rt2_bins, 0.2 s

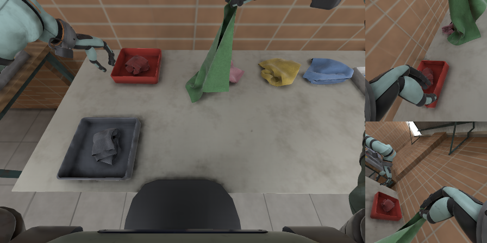R 545 -108 330, 36 43 -83, 53 64 56, 0, tips 13 36 102, 17 48 104, 3 49 104. L 560 260 156, 0 1 -100, -87 50 0, 22, tips 13 -22 105, 18 -56 105, 4 -56 106. Base. Head 0 49. Camera 194 0 445, 46 0 -89, 0 -100 0

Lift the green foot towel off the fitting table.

0 125 123 146 137 120 128 255 128 128 128 128 128 128 128 128 128 128 128 128 128 128 128 184 128 128 128 128 128 128 128 128 128 128 128 128 128 128
